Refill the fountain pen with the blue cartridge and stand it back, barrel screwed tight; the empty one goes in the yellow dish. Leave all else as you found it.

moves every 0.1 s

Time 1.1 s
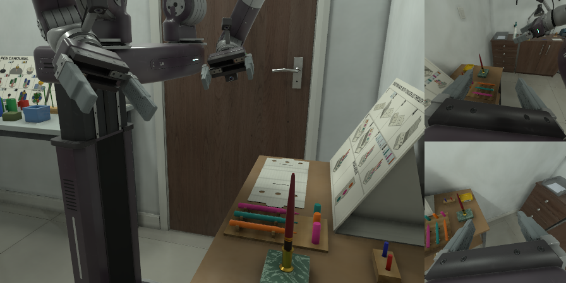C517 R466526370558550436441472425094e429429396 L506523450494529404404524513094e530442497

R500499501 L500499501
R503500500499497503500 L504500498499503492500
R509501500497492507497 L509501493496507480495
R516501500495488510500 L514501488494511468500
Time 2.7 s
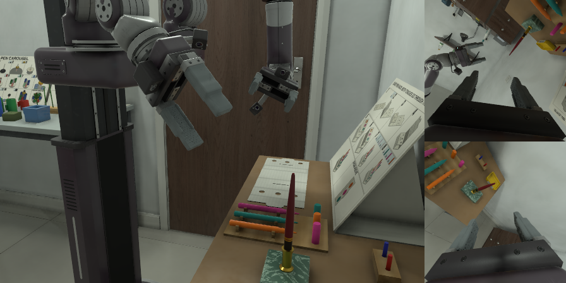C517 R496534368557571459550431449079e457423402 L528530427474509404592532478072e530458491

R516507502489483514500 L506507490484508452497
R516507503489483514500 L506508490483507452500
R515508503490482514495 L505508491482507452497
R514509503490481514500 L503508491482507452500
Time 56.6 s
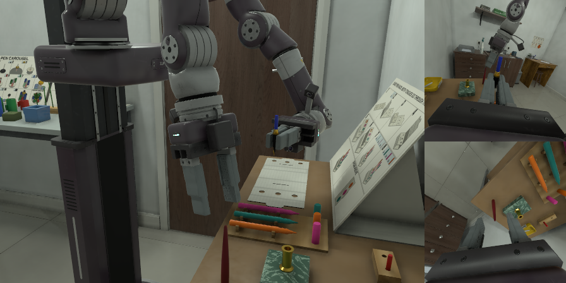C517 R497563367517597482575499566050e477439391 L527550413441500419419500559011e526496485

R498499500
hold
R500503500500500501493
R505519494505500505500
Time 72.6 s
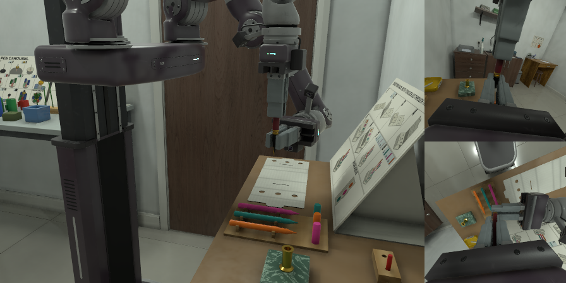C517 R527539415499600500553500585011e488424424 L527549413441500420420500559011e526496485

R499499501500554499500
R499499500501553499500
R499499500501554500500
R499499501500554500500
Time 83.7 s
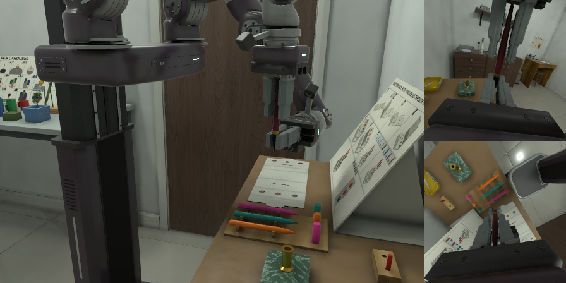C517 R527540414500600500419499559020e488424423 L527549413441500420420500559011e526496485

R499499500499472500500
R499499501500491499500
hold
R499499501500500500480
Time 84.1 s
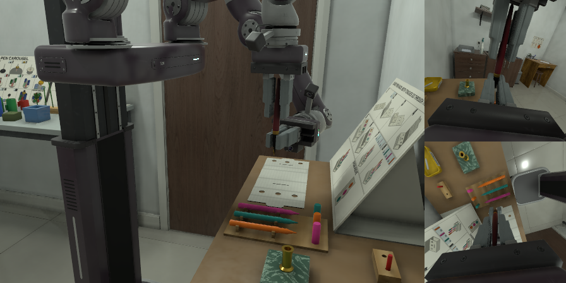C517 R527540415500600500410500544020e488424424 L527549413441500420420500559011e526496485

R499499500
hold
hold
hold
hold
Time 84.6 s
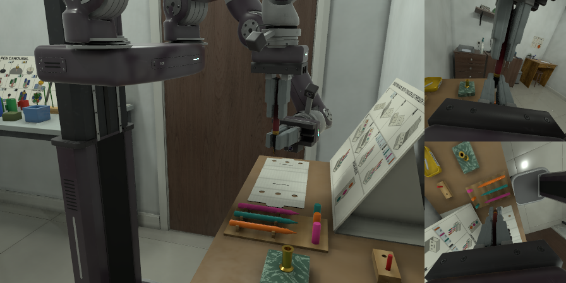C517 R527540414500600501410500544011e488424423 L527549413441500420420500559011e526496485

R499499501500522500500
R499499501500545500500
R499499501500551500500
R499500500500551500500
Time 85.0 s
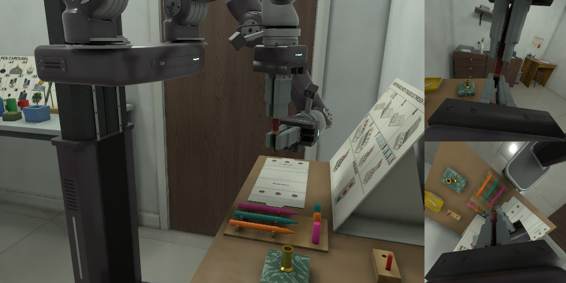C517 R527540415500600500454500589011e488424424 L527549413441500420420500559011e526496485

R499500500501552500500
R499499500501552500500
R499499501500551500500
R499499501500551500500
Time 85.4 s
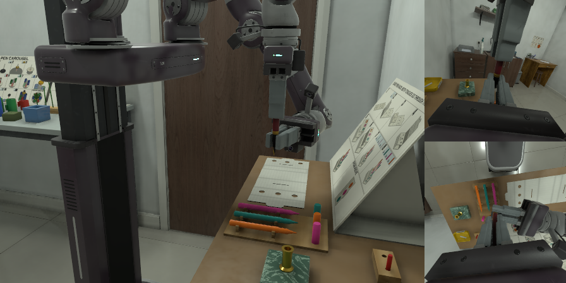C517 R527540414500600500532500595011e488424424 L527549413440500420420500560011e526496485

R499499501501552500500
R499499501501552500500
R499500501501552500500
R499500500500549500500
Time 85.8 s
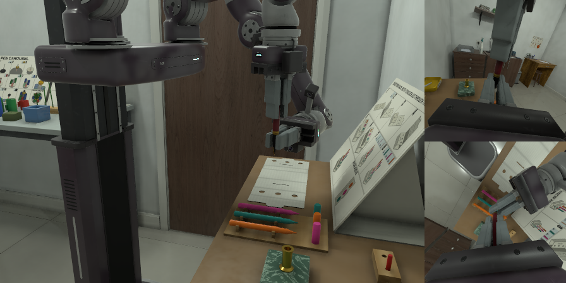C517 R527540415500600500590500544011e488424424 L527550413440500420420500560011e526497485

R499499500500530500500
R499499501500510500500
hold
hold
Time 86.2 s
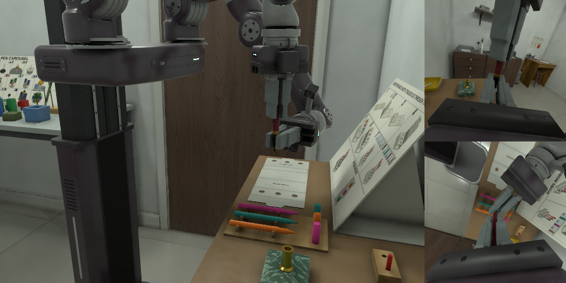C517 R527540415500600500596500527011e488424424 L527549413440500420420500560011e526496485

L499499500500499500534
hold
L499499501500500500500
hold
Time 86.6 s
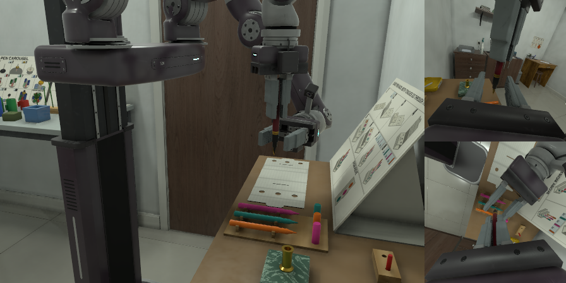C517 R527540415500600500596500527011e488424424 L527549413441500419419500559045e526496485

R498499498 L500499502500500500525
R490498486500498500500 L505499508
R482498474500495500500 L510499515500500500524
R483501467499491500500 L512499518
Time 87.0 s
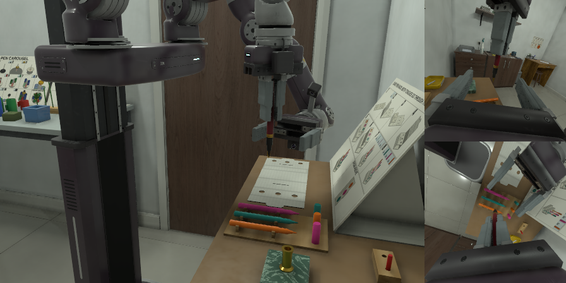C517 R522540407500600501595500533011e486423420 L531549418441500419419500559094e528496487

R490505464499488500500 L511499517
R497510463499486500500 L506499510
R502514461499484500500
R504515461499484500500
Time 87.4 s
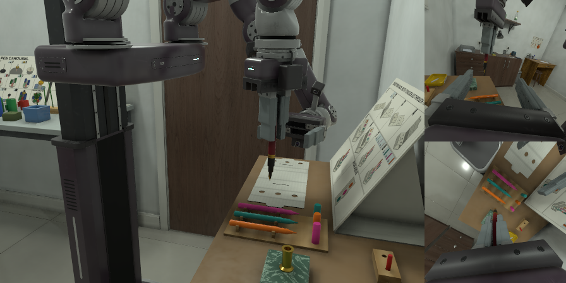C517 R522545390499600501585500553011e487427410 L533549421441500419419500559094e530497490

R504515461499484499500
R504515461499483499500 L499499501
R504514462498483500500
R504514466498485500500
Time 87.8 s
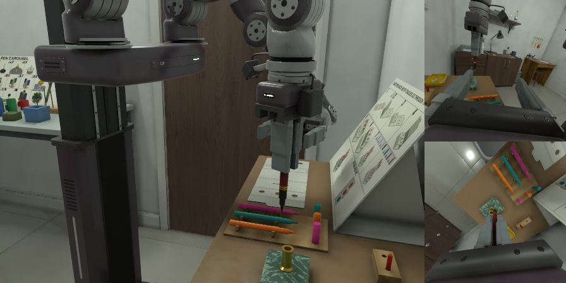C517 R524552373499600501569500572011e490436399 L533549421441500419419500559094e530496490

R503515473499488499500
R501517484499493499500
R501516494499497500500
R500509499
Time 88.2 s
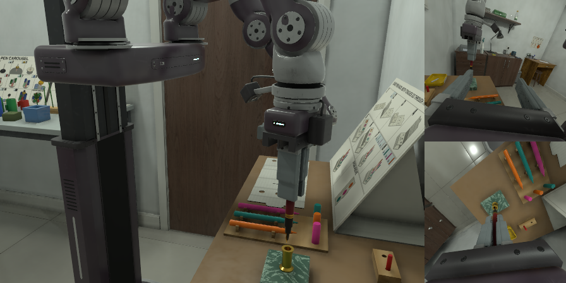C517 R524559367499600501562500578011e492444393 L533549421441500419419500559094e530496490

hold
hold
hold
hold
R501504500
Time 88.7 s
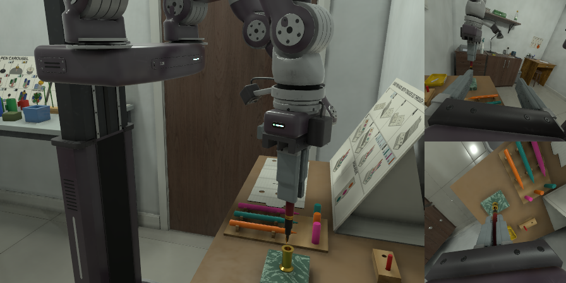C517 R524559367499600500562500578011e492444393 L533549421441500419419500559094e530497490

R501509499
R500511499
R500511500
R499511501
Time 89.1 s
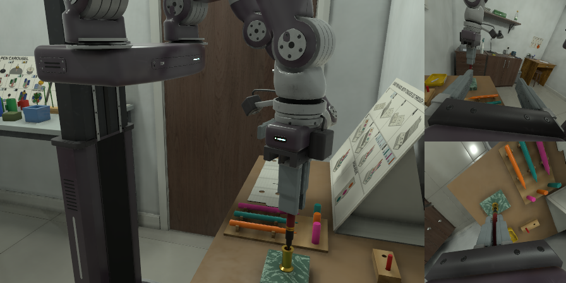C517 R524565366499600501562500578011e493449392 L533549421441500419419500559094e530497490

R500509501
R500508501
R500506501
R500503500
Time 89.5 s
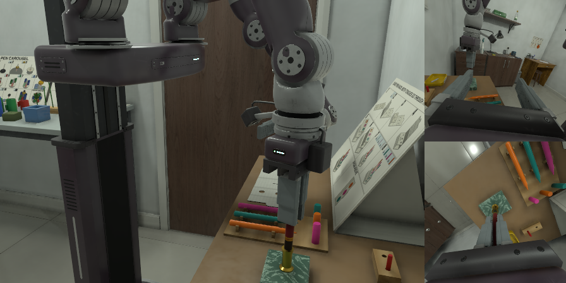C517 R524569366499600501562500578011e494452391 L533549421441500419419500559094e530497490

R500501500499500499521
hold
hold
R499499501
